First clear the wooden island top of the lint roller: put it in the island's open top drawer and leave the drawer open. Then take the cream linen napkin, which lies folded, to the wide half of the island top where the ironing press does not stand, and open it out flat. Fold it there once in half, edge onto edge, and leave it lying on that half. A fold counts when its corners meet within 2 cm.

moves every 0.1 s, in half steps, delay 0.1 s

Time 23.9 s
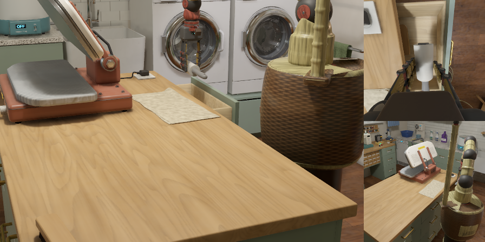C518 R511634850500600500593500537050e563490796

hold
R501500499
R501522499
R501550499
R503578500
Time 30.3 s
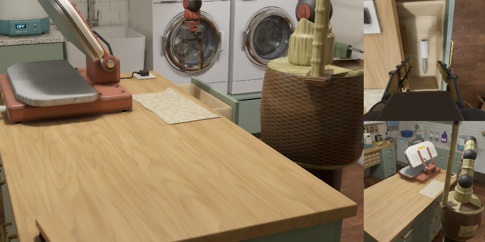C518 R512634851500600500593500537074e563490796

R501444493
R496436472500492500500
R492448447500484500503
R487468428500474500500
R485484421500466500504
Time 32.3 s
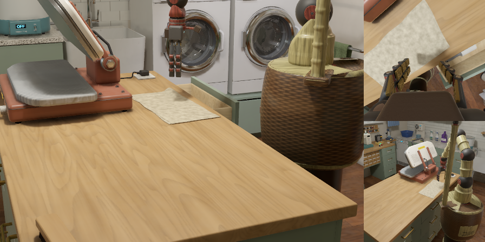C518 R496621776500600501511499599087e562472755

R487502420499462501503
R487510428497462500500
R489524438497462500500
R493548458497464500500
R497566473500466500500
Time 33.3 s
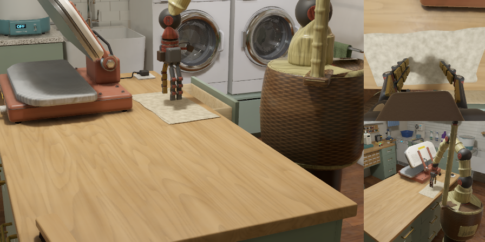C518 R491638752501600500457500590090e550481745

hold
hold
hold
R503498503
R503498506
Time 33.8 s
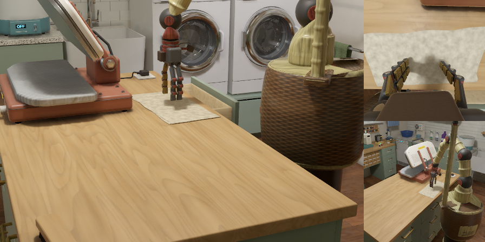C518 R491637752500600500457500590090e550481745

hold
hold
hold
R503498500
R503502500
R504506501500498500500
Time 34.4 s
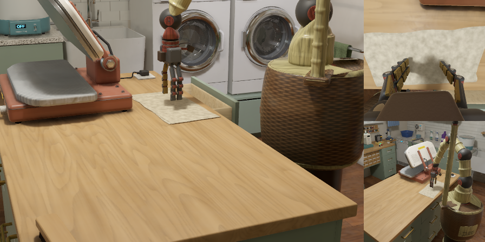C518 R491638753500600500457500590090e550481746

R504508501
R504510501
R504508501
R503508503499500501500
R501506501
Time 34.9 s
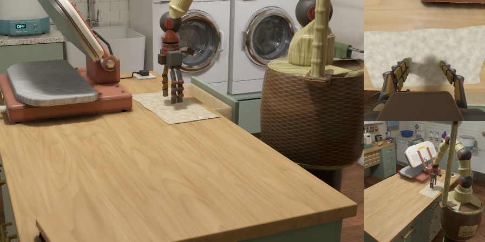C518 R491641753500600500456500590090e549483746

R503508500
R503508500
R504508501
R504508501
R501508501
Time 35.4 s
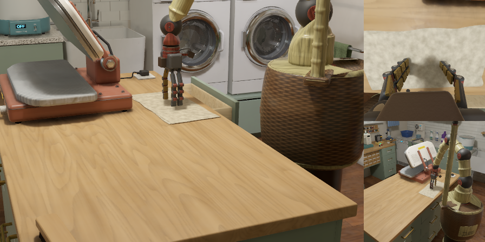C518 R491643753500600500456500590090e547485746

R501510501
R501508501
R504508501
R503508500
R504508501
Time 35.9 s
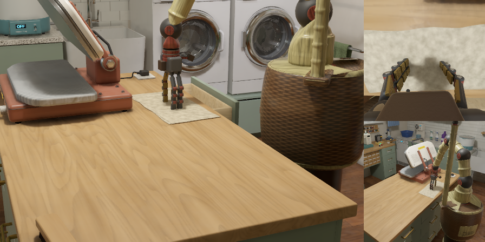C518 R491646753500600500456500590090e546487746

R504496501
hold
hold
hold
hold
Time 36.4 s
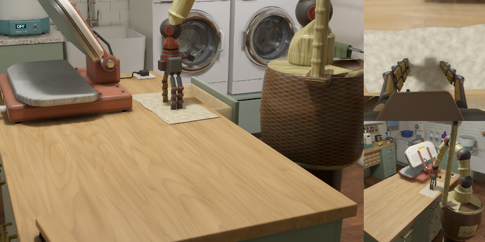C518 R491646753500600500456500590090e546487746

hold
R508498488
R517500464
R526500439500502500500
R532500424
R536500416
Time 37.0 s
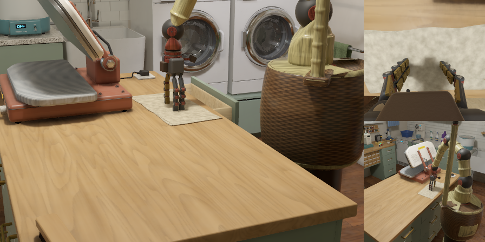C518 R493646746500600500457500590090e547486742

R536500414499502499500
R537500415
R537500415
R537500415
R536500414497502500500
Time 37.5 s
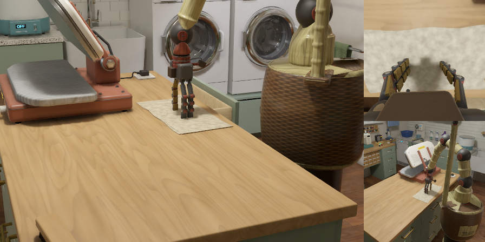C518 R502646724500600500458500591090e550484730

R532500412
R529500410
R523500410499502499500
R517500410
R510500409
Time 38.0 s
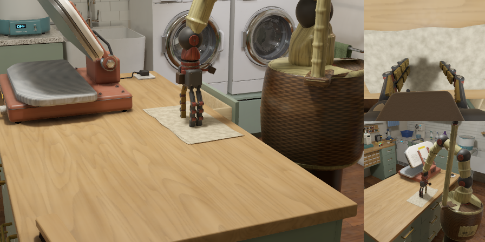C518 R508646702500600500459500591090e554483716

R503500408497502500500
R496500407
R490500407497502500500
R485500410
R478500412497502500500
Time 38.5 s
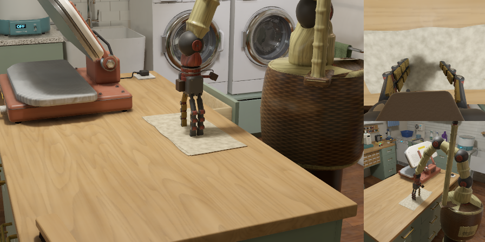C518 R508646678500600500460500592090e555486703

R475498412
R473498411497504500500
R473498411
R474500413
R474500413
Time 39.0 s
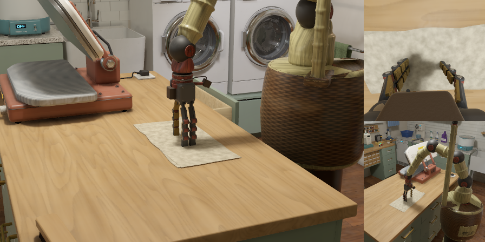C518 R501646656500600500462500593090e553492692

R474498416499502501500
R477498427
R485500445497502500500
R493500469
R498500487
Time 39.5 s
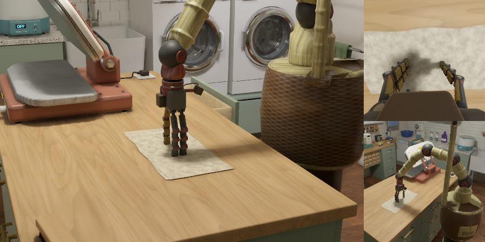C518 R494647636500600500463500593091e550500682

hold
hold
R501474501
R497450506499498501496
R482444519499488501500
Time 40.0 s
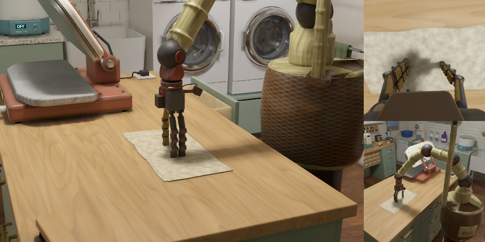C518 R494646635500600500464500593090e550500682

R468456538500478500492
R454472553500470497500
R446480556500466500488
R446486559500464500500
R446484559501464501494
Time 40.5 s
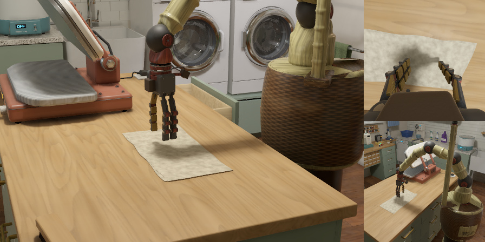C518 R485636644501600499446501584080e548495689

R446482559501464501500
R446484559500464500495
R447484560500464500500
R449486559501464501495
R451488553500464503500
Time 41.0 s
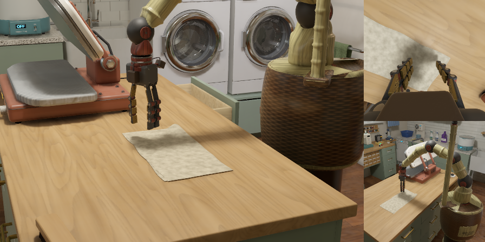C518 R470633659502600499421502562070e541496698

R458498546501466501500
R465520538501476501500
R474540531501486501500
R488548519
R496538507499498501500
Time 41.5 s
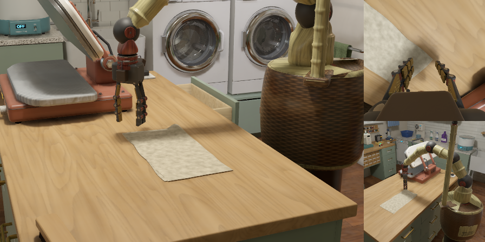C518 R459637671502600500408502540066e535501703

R503518503
R504502501
hold
hold
R511500497
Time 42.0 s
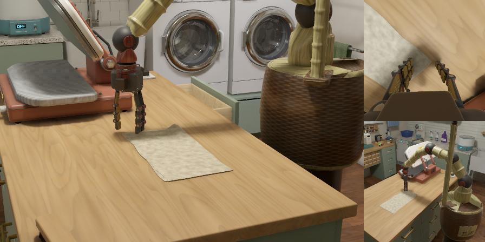C518 R459642672501600499408501539066e533504703

R521502492
R525502493
R521498495
R513498498
hold
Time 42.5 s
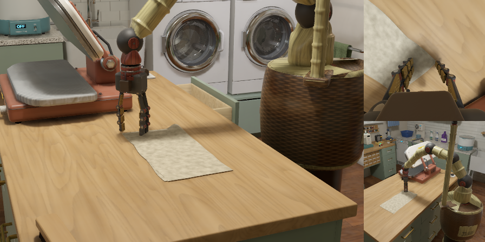C518 R462643670501600499408501539066e534503702

hold
hold
hold
hold
R504494501
R506494500
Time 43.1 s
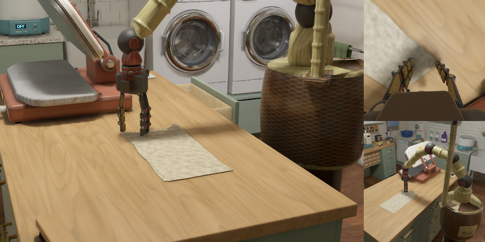C518 R463644670501600499408501539066e534503702

hold
hold
hold
R503500503
R503504503
R503506503
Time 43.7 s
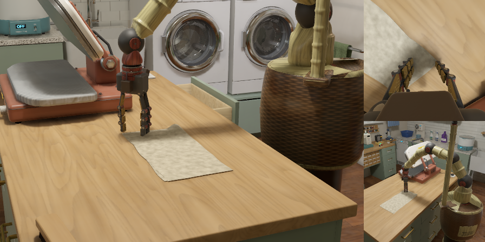C518 R463644670501600499408501539066e535503702

R501506501
R501508501
R501508501
R504496501500500500497
R504496501500500500508
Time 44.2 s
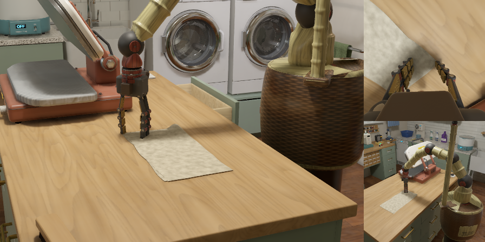C518 R463646670501600499408501539066e534504701

hold
hold
hold
hold
R504498501501500499490
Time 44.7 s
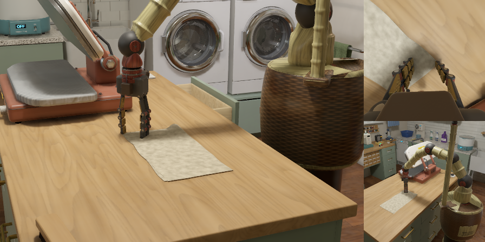C518 R463646670501600499408501539064e534504701

R504500501501500499490
R503502500500500500490
hold
R504502501500500500490
R504502501500500500490
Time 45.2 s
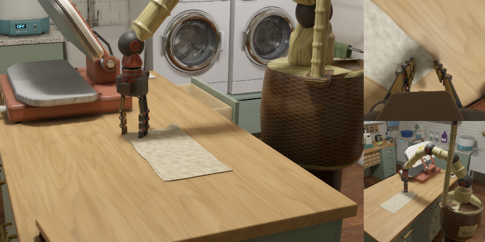C518 R463645670501600500408501539055e534504701

R504502501500500500490
R503502503500500500490
R503502503500500500490
R504504501500500500490
R506504503500500500490
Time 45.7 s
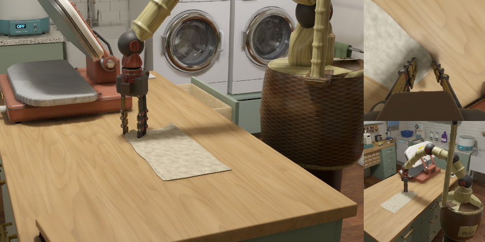C518 R462645670501600500408501539045e534504701

R506504503500500500490
R503504503500500500490
R503504503500500500490
R504504501500500500490
R506502503500500500490
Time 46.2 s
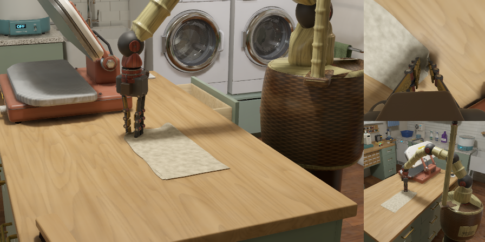C518 R462645670501600500408501539022e534505701

R506502503500500500490
R504502501500500500491
R504500501500500500494
hold
hold
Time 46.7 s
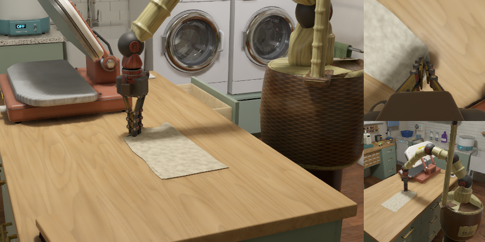C518 R463646670501600500408501539003e534505701

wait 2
R501498501
R503496503
R512486505500498500500
R523470507501492501500
R533454508500488503500
R540448510501486501500
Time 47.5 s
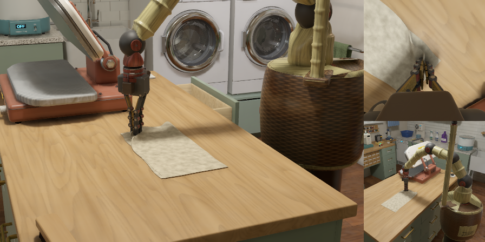C518 R464644670501600500407501537002e536502702

R533454508500488500500
R523466507500490500500
R512482505
R506492503
hold
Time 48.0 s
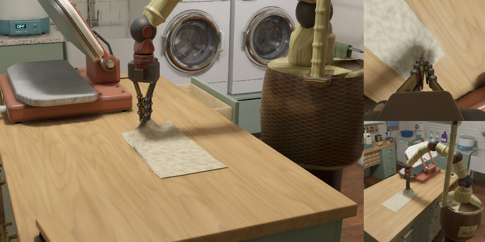C518 R471635672500600500404500528002e542493704

hold
hold
R517486508500490500500
R533478514500480500500
R546470521500470500500
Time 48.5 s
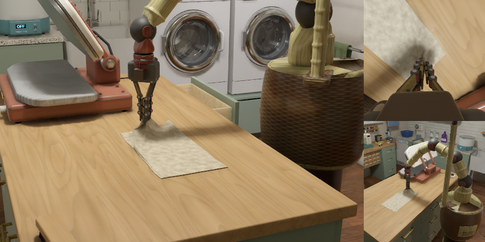C518 R472634672500600500403500526002e543492704

R555466523500466500500
R558464526500464500500
R558466526501464499500
R558470526501462499500
R556472524501462499500
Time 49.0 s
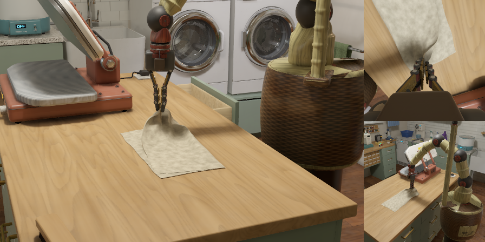C518 R485627678500600500400500497002e553481708

R556478524501464499500
R556482524501464499500
R558488526500464500500
R558492526500462500500
R561500526501462499500
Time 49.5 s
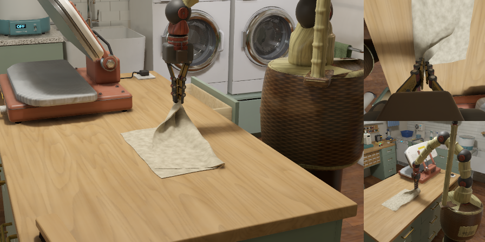C518 R499622684500600500407500464002e563473713

R561508526501464499500
R559514524501464499500
R559518524501464499500
R559522524500464500500
R558522523499462499500
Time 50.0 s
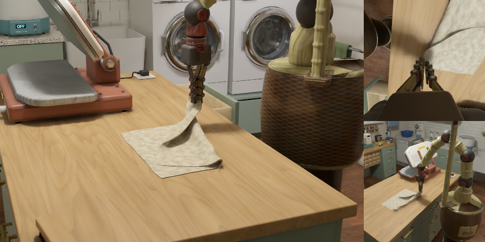C518 R514625690500600501424501435002e570470716

R555520523499462499500
R550520522500464500500
R558528523500468500500
R563534526501472499500
R556532522500476500500
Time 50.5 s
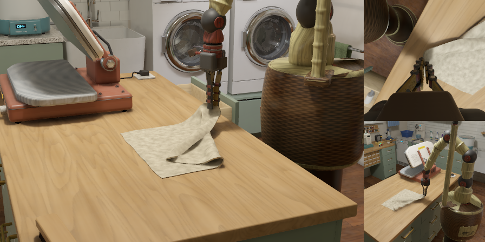C518 R528632696500600500449500414002e574470717

R542522517499482501540
R523510510500490500540
R509502505500496500540
R500498500500500500540
R503496500500500500540
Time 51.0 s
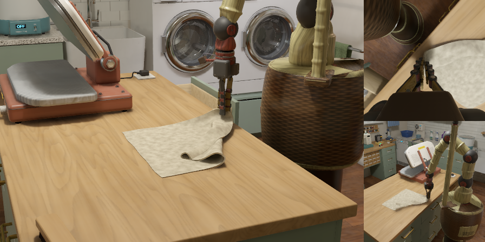C518 R537637699500600500461500408002e574471717

R503496500500500500540
R504496501500500500540
R503496503500500500540
R501496501500500500540
R501498501500500500539
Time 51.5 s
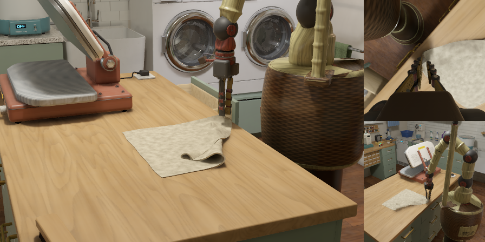C518 R537637699500600500461500408017e574471717

hold
hold
hold
hold
hold
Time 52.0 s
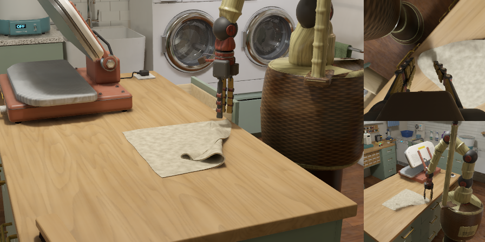C518 R537637699500600500461500408055e574472717

hold
hold
hold
R501498501
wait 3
R503472500500500500503
R501446499500502500505
R495434485499508501500
R487442469500516500500
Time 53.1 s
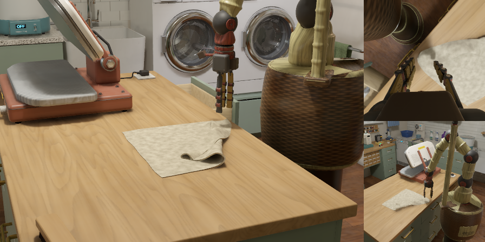C518 R536631699500600500460500408059e578469718

R475462450500526500500
R466484439501534499500
R465496435501536499500
R465494435500536500500
R467492435497536500500
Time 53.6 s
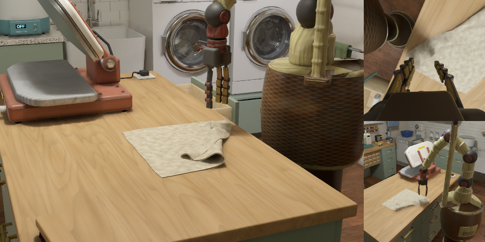C518 R528625685501600501437502422060e578467714

R469494436497536500503
R467496435499536501503
R466496434499536501503
R466494434499536501500
R465494435497536500500
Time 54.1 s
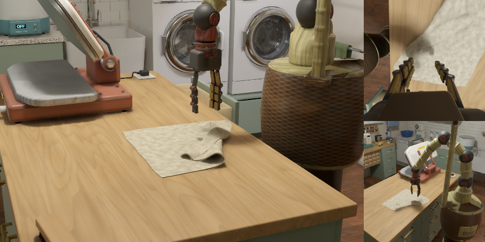C518 R519624667501600501415501447063e572472705

R465494435497536500500
R467494435500536500500
R467494435500536500500
R466494434499536501500
R467496435499536501500
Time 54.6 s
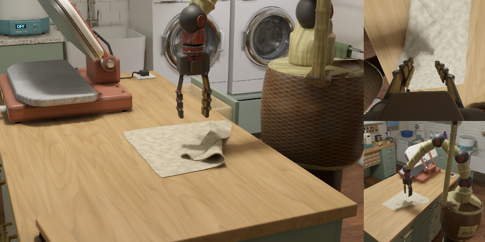C518 R509624650502600501403502477063e566477696

R466494436499536501500
R471498440497536500500
R472502447497536500500
R477518454499528501500
R481534464499518501500
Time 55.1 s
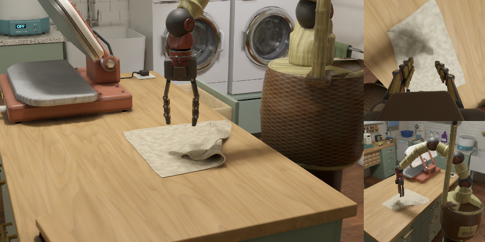C518 R500625635502600500400502510063e560485688

R491542478
R497536492
R504520501
hold
R503494503
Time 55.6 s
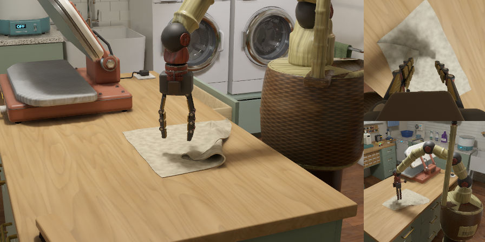C518 R498633630501600500401501515063e556492682

hold
hold
hold
R508506494500490500500
R518514486500480500500
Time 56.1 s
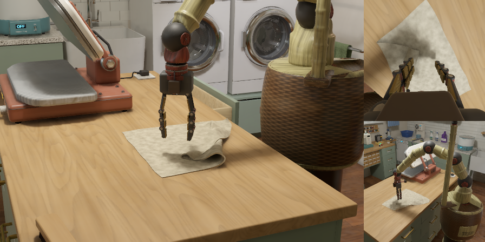C518 R498633630501600500401501514063e556492683

R526524480500470500500
R530528476501466501497
R532530477500464500500
R529526478500466500500
R522520485500472500500
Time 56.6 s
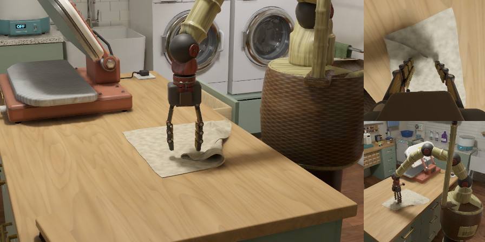C518 R504641624501600501401501486062e557496678

R516512488500480500500
R510504495
hold
hold
hold
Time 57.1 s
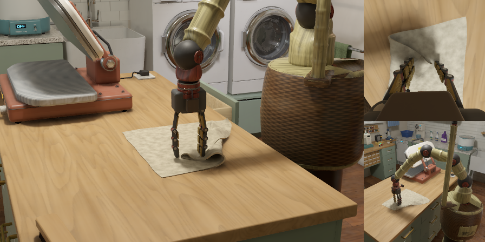C518 R507644622501600501403502474060e557499675

hold
hold
R503500500
R503504500
R503508500
R501508501
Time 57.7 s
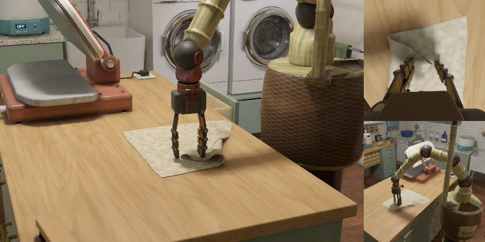C518 R507645622501600501403502475060e557499675

R501508501
R503496503
hold
hold
hold
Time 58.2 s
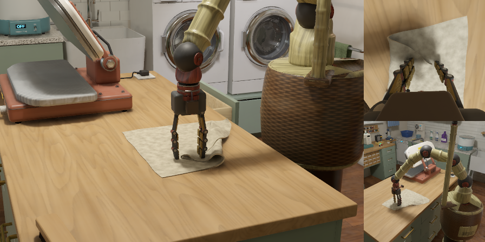C518 R507645622502600501403502475060e557500675

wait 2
R501500501499500501460
R501502501499500501460
R503500500500500500490
R503502500500500500490
R501502501499500501490
